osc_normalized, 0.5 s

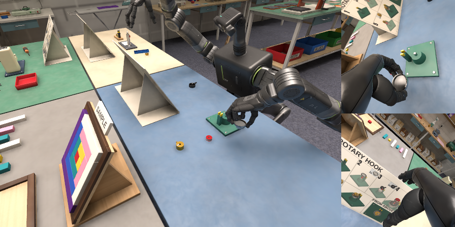R 578 -179 358, 0 0 -100, 100 0 0, 96, tips 15 -12 123, 21 106 124, 4 106 125, -13 107 122, -28 104 102. L 456 354 87, 1 0 -100, -46 89 0, 37, tips 14 -20 124, 24 -72 125, 6 -73 126, -10 -43 56, -22 -42 51. Base. Camera 963 714 568, -40 -69 -60, -86 52 -3

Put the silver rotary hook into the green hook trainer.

[0.000, 0.000, 0.000, 0.000, 0.000, 0.000, -1.00, 0.000, 0.000, 0.000, 0.000, 0.000, 0.000, 0.000, 0.000, 0.000, 0.000, 0.000, 0.000, 0.000, 0.000, 0.000, -0.114, -0.291, 0.008, -0.006, -0.001, -0.565, 0.53, 0.000, 0.000, 0.000, 0.000, 0.000, 0.000, 0.000, 0.000, 0.000, 0.000, 0.000, 0.000, 0.000, 0.000, 0.000, 0.000, 0.000, 0.000]
